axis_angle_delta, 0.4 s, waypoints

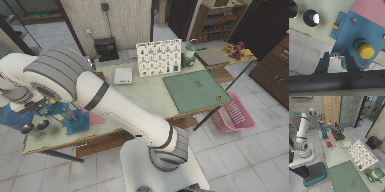R 411 538 278, 0 0 -100, 45 -90 0, 35. Base. Camera -7 128 801, 56 -17 -81, -30 -96 0

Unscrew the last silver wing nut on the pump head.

position: 0.0 0.0 -0.1; rotation: 0.00 0.00 1.00 16.3; gripper: 5.0
base: 0.0 0.0 0.0
